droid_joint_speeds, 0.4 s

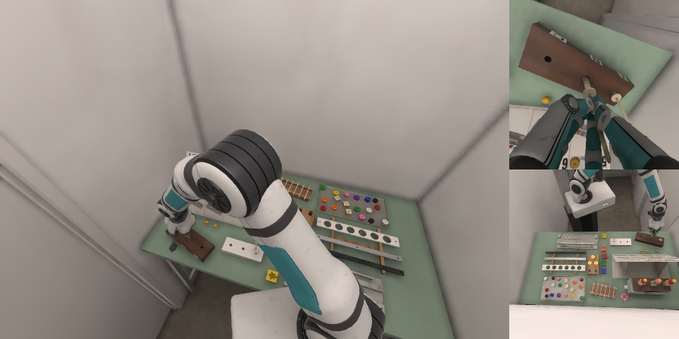R joints -46 35 108 -8 23 25, 464 399 117, 20 13 -97, 86 46 24, 0, tips 0 -7 146, 6 -1 150, 3 7 150, -6 7 151, -9 -1 148. Torso joints 780. Base. Camera 20 177 878, 69 -10 -72, -14 -99 0

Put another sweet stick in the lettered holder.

[0.00, 0.05, -0.01, -0.01, -0.03, 0.02, 1.00, 0.003, -0.002, -0.002, -0.008, 0.014, -0.008, -0.001, -0.009, -0.008, -0.002, 0.004, 0.003, 0.014, 0.000, -0.011, -0.001, 0.000, 0.000, 0.000]
